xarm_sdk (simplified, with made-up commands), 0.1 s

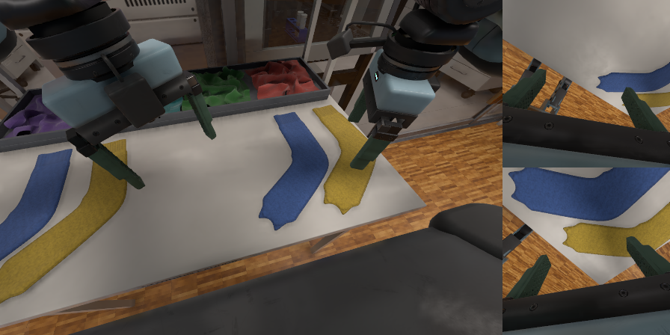R 395 -262 961, 0 0 -100, 87 -50 0, 110. L 404 47 997, -8 -16 -98, 46 -88 10, 110. Base. Head -14 54. Camera 216 -18 1193, 56 -14 -81, -25 -97 0
right.set_servo_cartesian([394.8, -261.7, 961.3, 179.9, -0.1, 59.9])
right.set_gripper_position(850)
left.set_servo_cartesian([403.9, 47.4, 996.8, 174.1, 8.3, 26.9])
left.set_gripper_position(850)
base.move(0.0, 0.0, 0.0)
head.move(-14.3, 54.5)

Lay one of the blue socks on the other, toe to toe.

right.set_servo_cartesian([395.0, -261.5, 962.0, 179.9, -0.2, 59.9])
left.set_servo_cartesian([398.7, 32.9, 991.3, 177.0, 5.0, 28.3])
base.move(0.3, 0.1, 0.0)
head.move(-14.2, 54.3)
